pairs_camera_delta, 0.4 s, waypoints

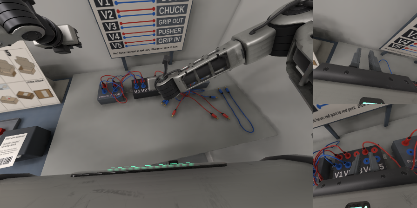R 5 -127 517, -16 -37 92, 98 -16 11, 23. L -330 -237 420, -18 -28 94, 97 -20 12, 23. Base. Head -3 57. Camera 464, 0 -54 -84

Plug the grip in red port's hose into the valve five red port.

R: position x=+20 y=+48 z=-71 rotation rx=-25.2 ry=+7.8 rz=+8.0 | L: position x=+0 y=+0 z=+0 | base forward=+0 left=+0 turn_left=+0.0 | head pan=+0.1 tilt=-0.1
